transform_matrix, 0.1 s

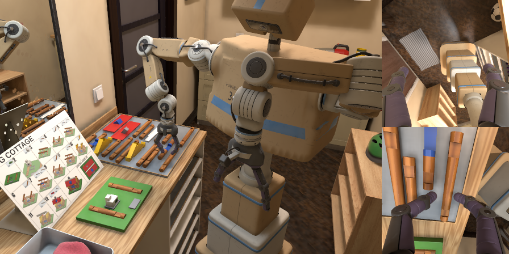R 95 -407 63, 0 0 -100, -48 88 0, 29, tips 0 -23 146, 0 22 147. L 374 163 338, 0 0 -100, 0 -100 0, 126, tips 0 75 146, 0 -74 147. Base. Camera 908 480 841, -65 -60 -48, -69 72 3
right matrix: -0.875 -0.484 0.001 0.095 -0.484 0.875 -0.002 -0.407 0.000 -0.002 -1.000 0.063; gripper: 0.029; thumb: 0.000 -0.023 0.146; index: 0.000 0.022 0.147
left matrix: 1.000 0.000 -0.003 0.374 0.000 -1.000 0.000 0.163 -0.003 0.000 -1.000 0.338; gripper: 0.126; thumb: 0.000 0.075 0.146; index: 0.000 -0.074 0.147
base: 0.000 0.000 0.000

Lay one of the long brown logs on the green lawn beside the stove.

right matrix: -0.907 -0.422 0.000 0.073 -0.422 0.907 -0.001 -0.408 0.001 -0.001 -1.000 0.050; index: 0.000 0.023 0.147
left matrix: 1.000 0.000 -0.001 0.374 0.000 -1.000 0.000 0.163 -0.001 0.000 -1.000 0.338
